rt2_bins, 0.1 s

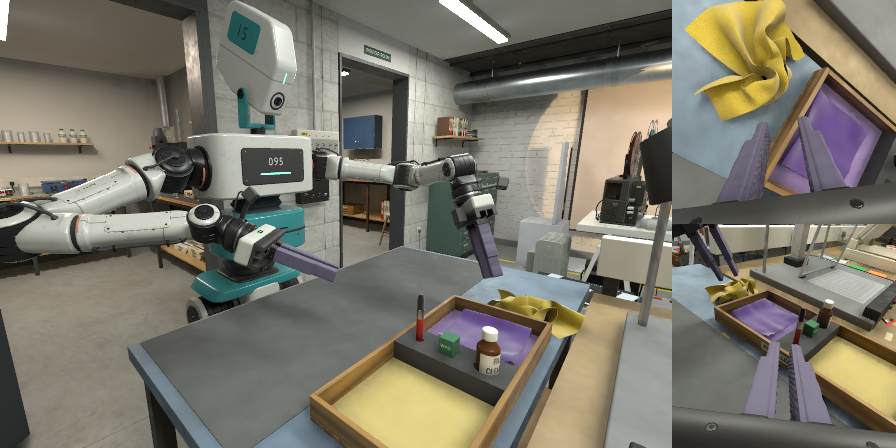R 480 -124 152, 76 55 -34, 59 -81 0, 11. L 661 209 106, 42 -16 -89, 61 -68 41, 32. Base. Camera 892 -532 364, -68 70 -20, 72 70 -1

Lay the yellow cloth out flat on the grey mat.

0 128 128 128 128 128 128 233 127 132 128 124 131 142 192 128 128 128
